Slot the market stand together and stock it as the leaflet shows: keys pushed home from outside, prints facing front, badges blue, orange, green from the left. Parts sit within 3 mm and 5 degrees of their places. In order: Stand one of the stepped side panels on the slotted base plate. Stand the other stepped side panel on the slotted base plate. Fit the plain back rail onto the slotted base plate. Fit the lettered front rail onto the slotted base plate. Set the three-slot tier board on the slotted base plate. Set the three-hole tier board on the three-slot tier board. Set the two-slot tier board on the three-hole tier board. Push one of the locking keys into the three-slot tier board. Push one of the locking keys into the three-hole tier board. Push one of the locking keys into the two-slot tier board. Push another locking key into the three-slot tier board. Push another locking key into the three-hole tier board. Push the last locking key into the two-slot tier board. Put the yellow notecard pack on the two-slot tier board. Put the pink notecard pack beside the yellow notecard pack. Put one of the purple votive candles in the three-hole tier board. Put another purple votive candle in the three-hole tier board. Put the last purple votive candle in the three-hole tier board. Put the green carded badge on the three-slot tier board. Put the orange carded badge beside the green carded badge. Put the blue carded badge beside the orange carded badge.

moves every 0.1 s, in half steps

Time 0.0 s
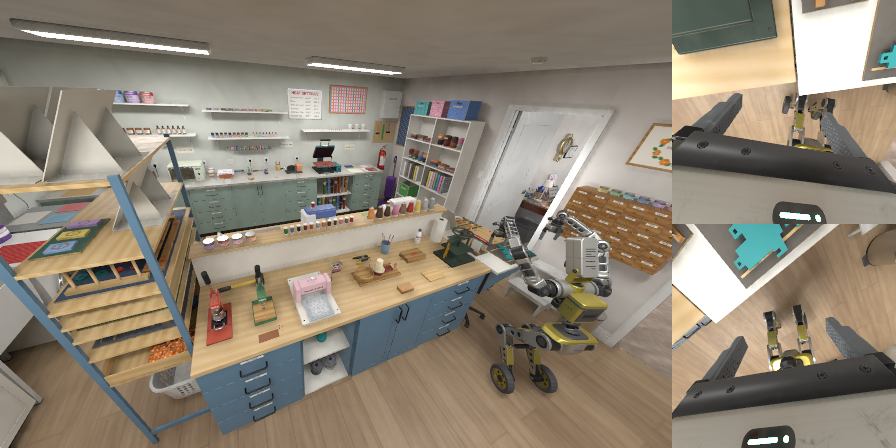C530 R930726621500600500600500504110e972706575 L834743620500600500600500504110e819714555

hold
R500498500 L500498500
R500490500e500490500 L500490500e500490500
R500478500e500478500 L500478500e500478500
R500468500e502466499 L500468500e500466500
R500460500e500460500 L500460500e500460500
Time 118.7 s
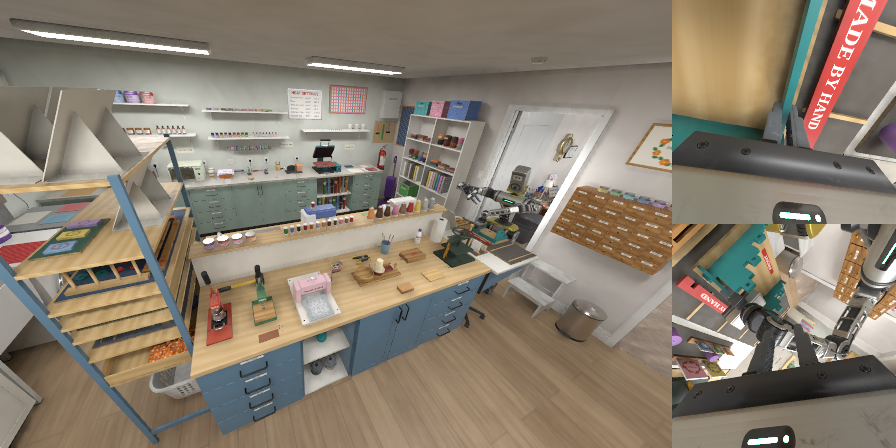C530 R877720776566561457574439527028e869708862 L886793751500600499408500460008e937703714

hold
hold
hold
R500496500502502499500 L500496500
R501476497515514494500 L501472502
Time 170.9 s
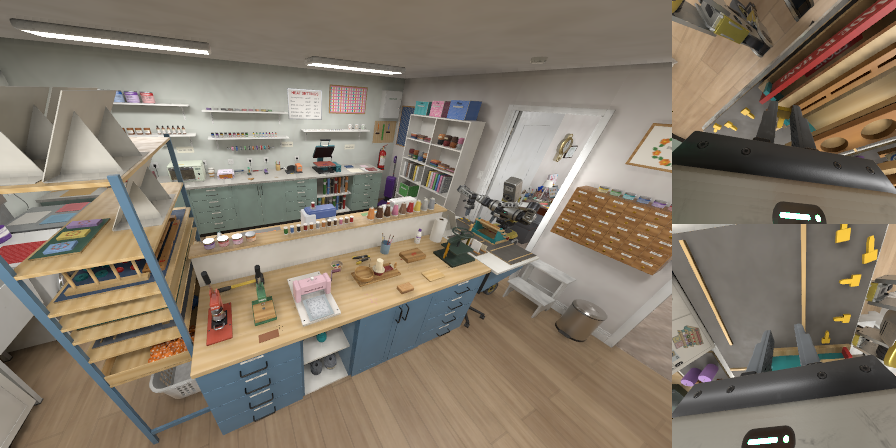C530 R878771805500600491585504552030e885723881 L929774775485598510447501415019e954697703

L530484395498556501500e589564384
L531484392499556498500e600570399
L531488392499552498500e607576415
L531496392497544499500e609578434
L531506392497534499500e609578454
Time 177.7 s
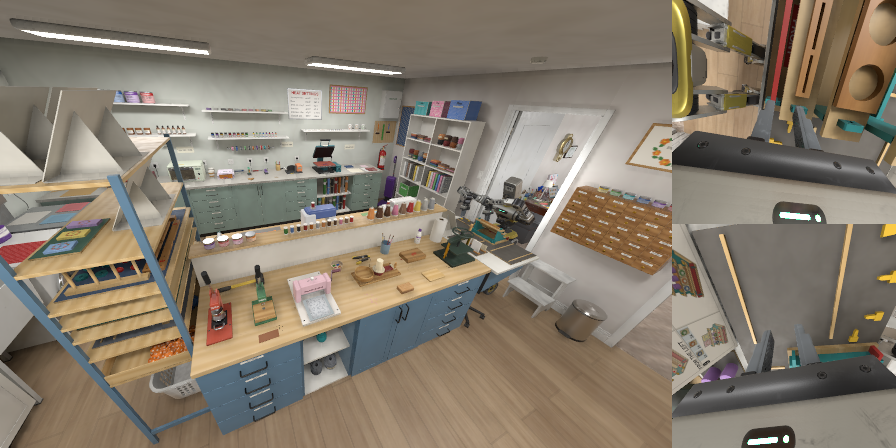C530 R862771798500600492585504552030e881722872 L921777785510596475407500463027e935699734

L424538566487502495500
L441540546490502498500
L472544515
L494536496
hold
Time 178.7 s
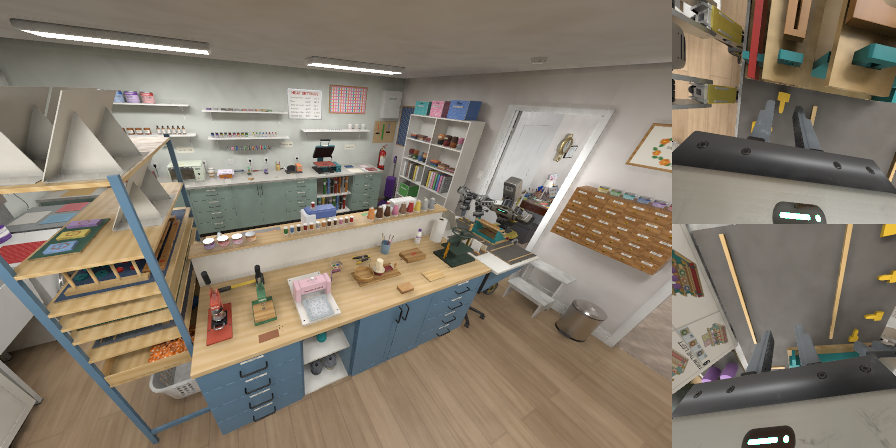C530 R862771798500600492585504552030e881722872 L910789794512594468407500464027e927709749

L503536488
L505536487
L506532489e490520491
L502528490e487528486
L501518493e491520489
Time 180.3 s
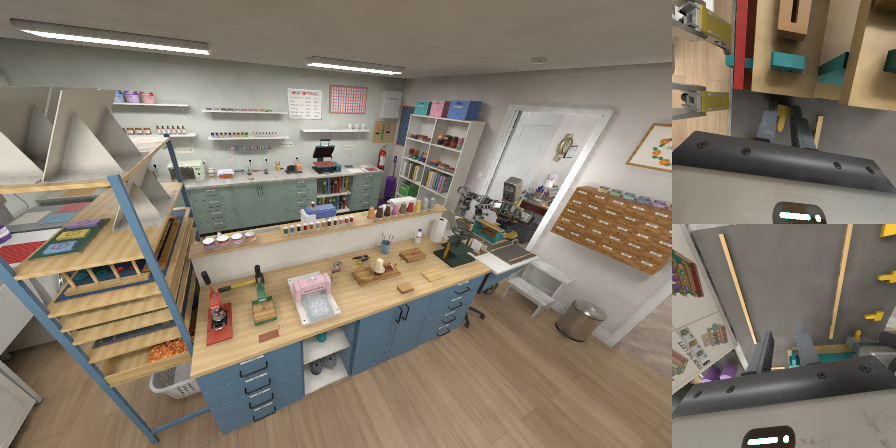C530 R862771798500600492585504552030e881722872 L910796791510594467405500470019e925714746

L484490518499534498500
L482498519500538500500
L484498518501538502500
L487498515501538502500
L488500512500538500500
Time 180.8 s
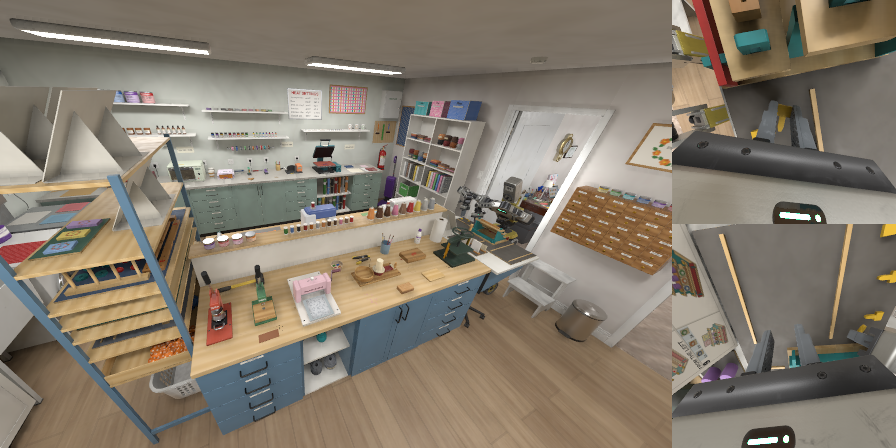C530 R862771798500600492585504552030e881722872 L906794796499594466400500504019e924715750

L491500509500538500500
L492500506500538500500
L489500505500538500500
L490502507500538500500
L492502506500538500500
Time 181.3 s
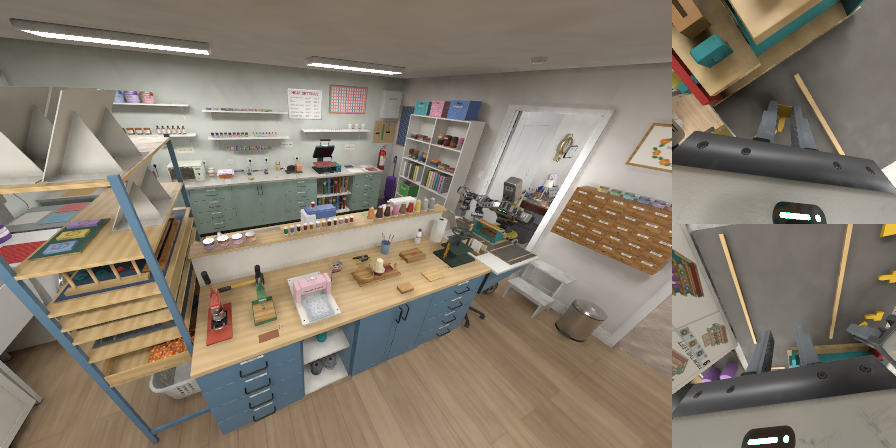C530 R862771798500600492585504552030e881722872 L903794798487594468408500539019e924715750

L493502505500538500500
L492502506500538500500
L490500507500538500500
L492500506500538500500
L492502508500538500500
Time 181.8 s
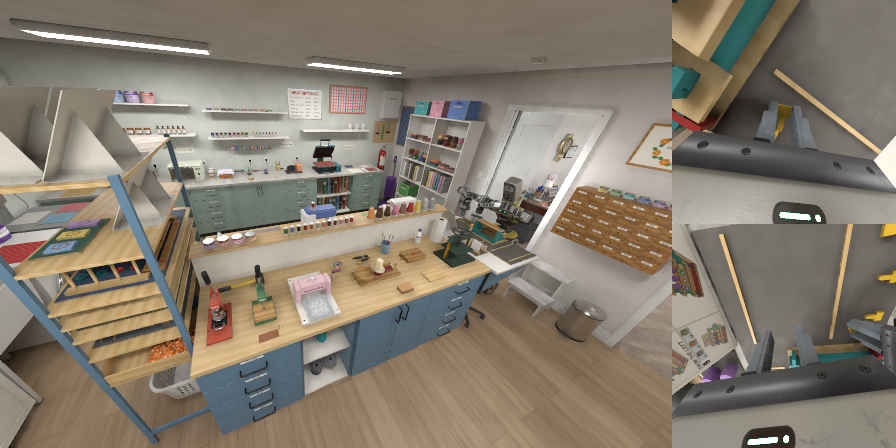C530 R862771798500600492585504552030e881722872 L901794799476594475428500570019e924715747

L492502508500538500500
L492500508500538500500
L494500507502538499500
L494504507502536499500
L495516504500526500500
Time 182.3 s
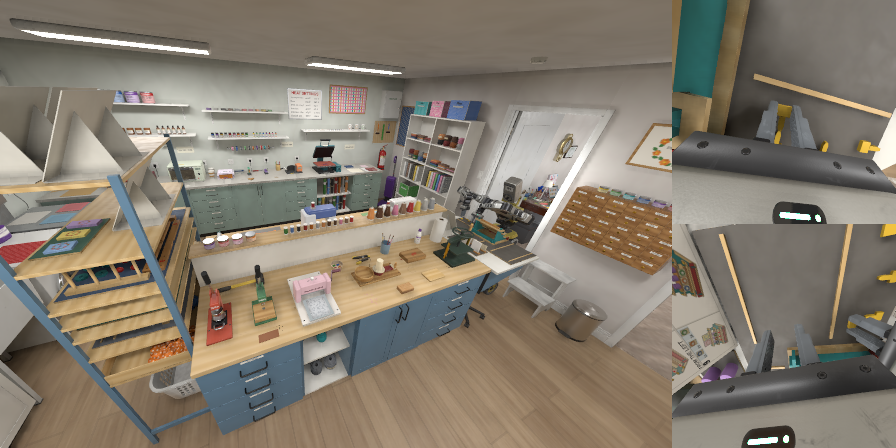C530 R862771798500600492585504552030e881722872 L899795801469594486458500591019e924715743

L496526502500516500500
L498520501
L500508500500502500511
hold
hold
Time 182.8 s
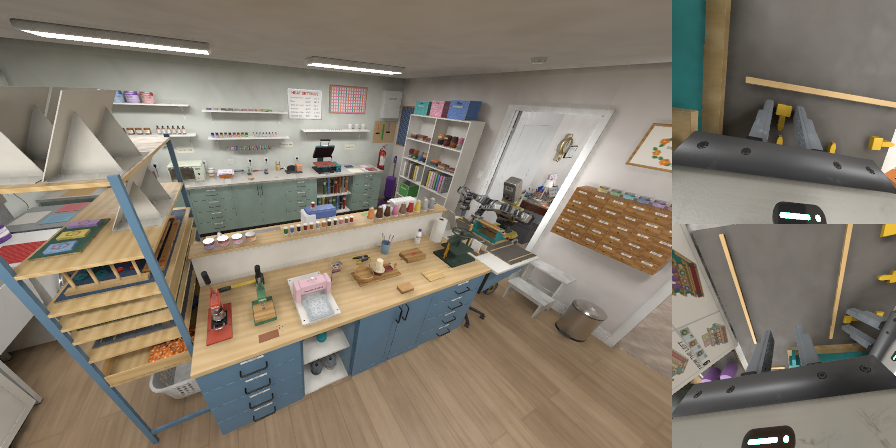C530 R862771798500600492585504552030e881722872 L899799801468594488465500594030e923717743

L500500500
L500496500
L500478500
L500458500e511474495
L500454500
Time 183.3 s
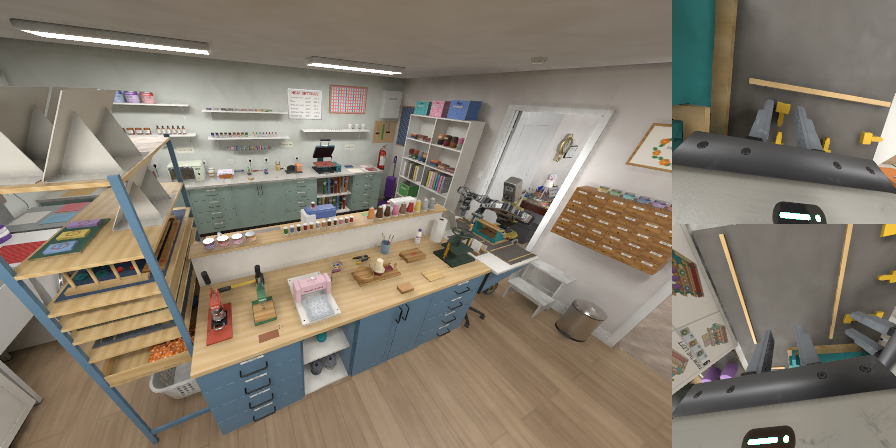C530 R862771798500600492585504552030e881722872 L899793802468594488465500593030e924715742

L500462500
L497478499
hold
L500500500
hold
R497500503 L500500500501500497500
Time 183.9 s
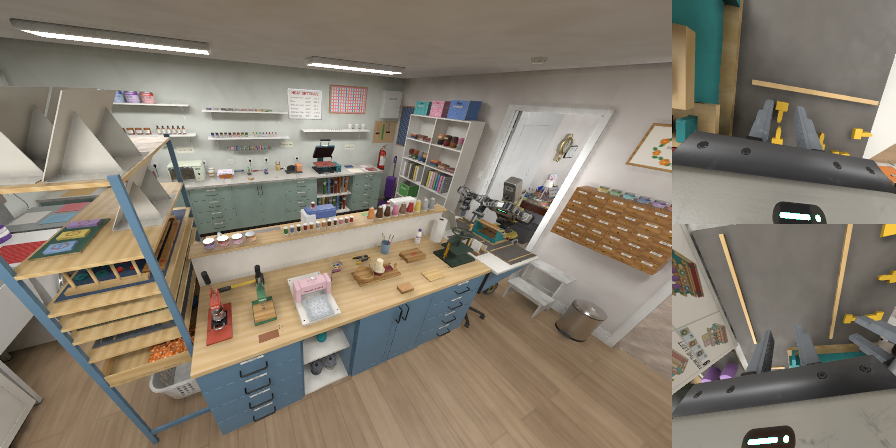C530 R862771798500600492585504552030e881722872 L899789801469594488464500593030e926712741

R490500517 L496494500506500484500
R485500535 L492486497510500469500
R480500548 L489482496515500460500
R477500552 L489480496517500455500
R479500542 L489484496517500455500
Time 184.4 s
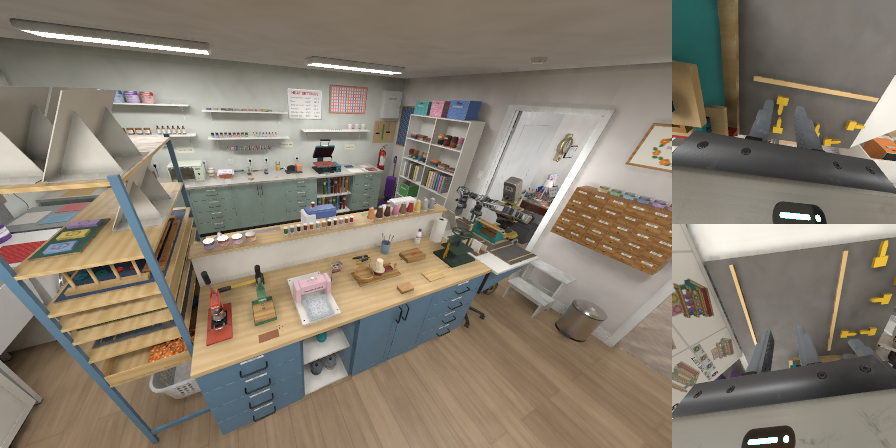C530 R857771809500600491585504552030e883725879 L896785801501600500464500593030e923719735

R485500531 L492494497515502460500
R494500516 L497512499509500476500
L503524501502500490500
L505520502
R500500500
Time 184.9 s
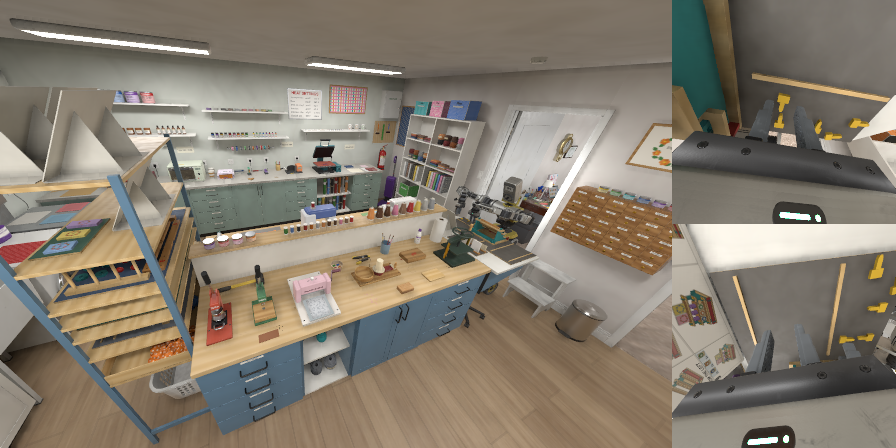C530 R856771812500600492585504552030e884726882 L896788801516598506465501594030e921727734

hold
hold
L501514502501500502500
L503530501503500501500
L505536502
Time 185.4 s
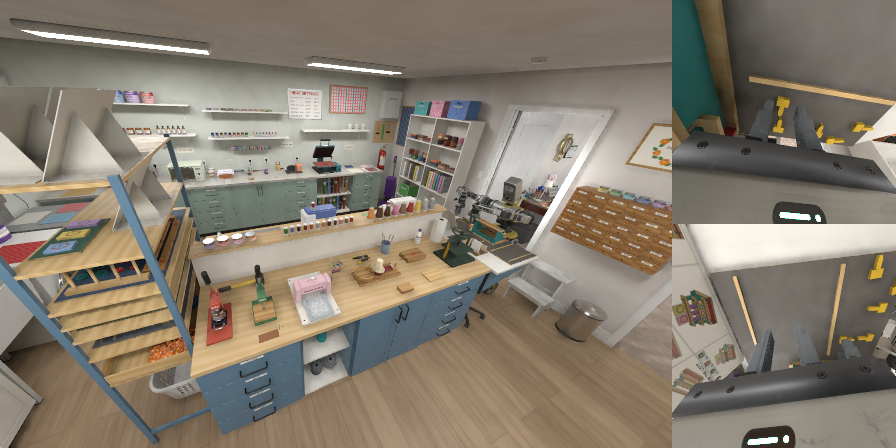C530 R856771812500600492585504552030e884726882 L897792801516599507465499594030e921729733

L505536502
L505532502
L505526502
L504516500
L503508501
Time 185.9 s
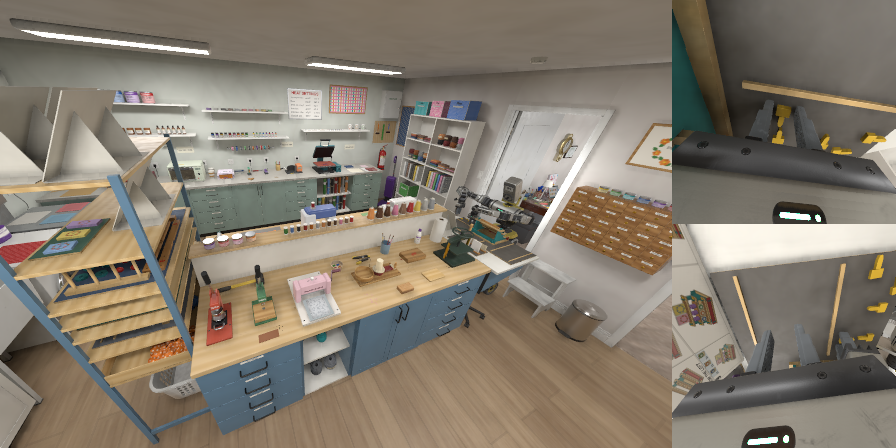C530 R856771812500600492585504552030e884726882 L898799801516599507465499594030e920733733

hold
hold
L498500501500498500470
hold
L500500500500500500500
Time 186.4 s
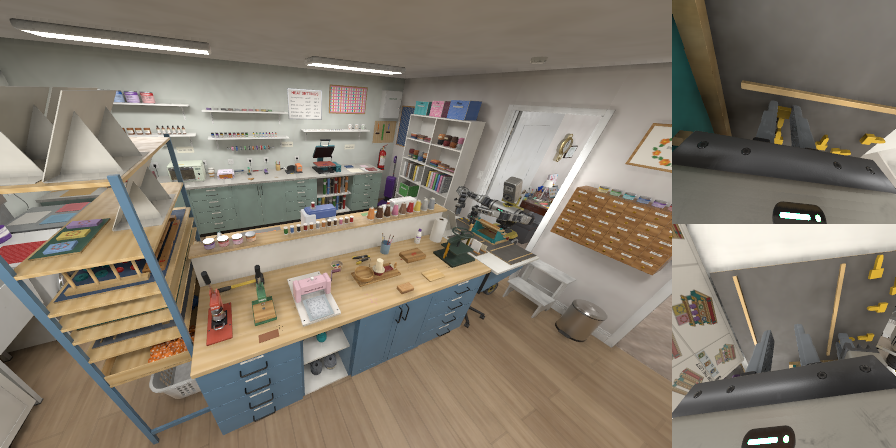C530 R856771812500600492585504552030e884726882 L898799801516599507464499593019e920733733

hold
L500496500
L499484498
L499472498
L500472500
L501478502
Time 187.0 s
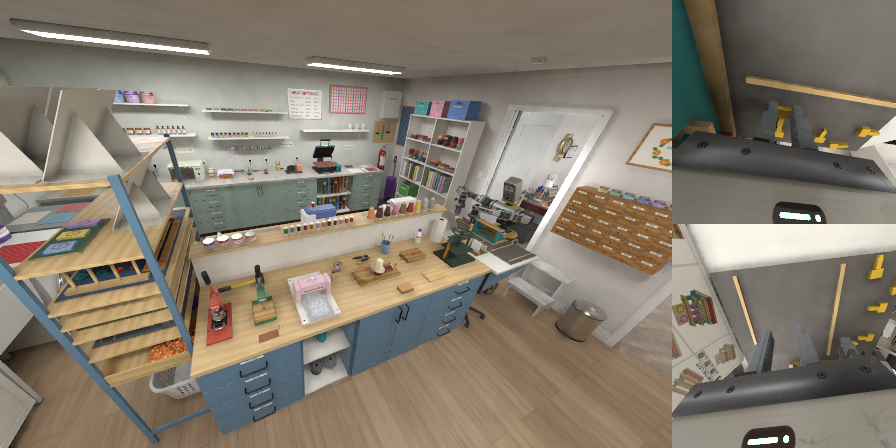C530 R856771812500600492585504552030e884726882 L898794801516599507465499594019e920731733

L500486500
hold
hold
hold
L525486507500488500500
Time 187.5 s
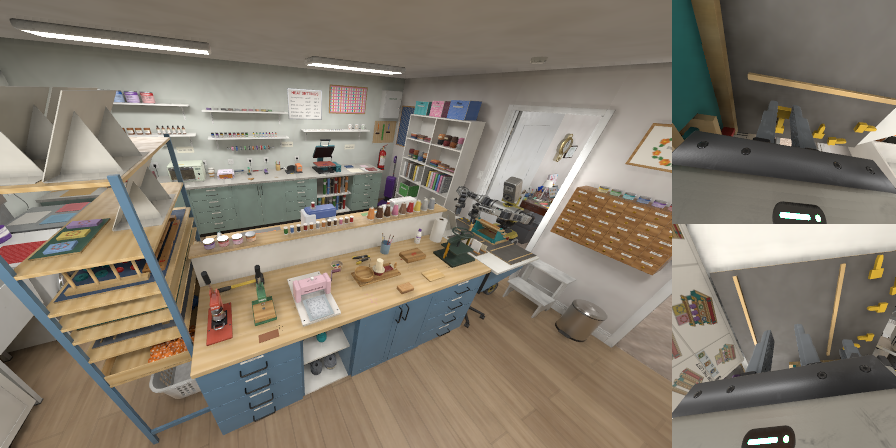C530 R856771812500600492585504552030e884726882 L899792801516599507463499593019e920730733

L547470508500476500500e512464484
L562452486500464500500
L565442458500454500500
L555442432502452499500
L543444415501456497500
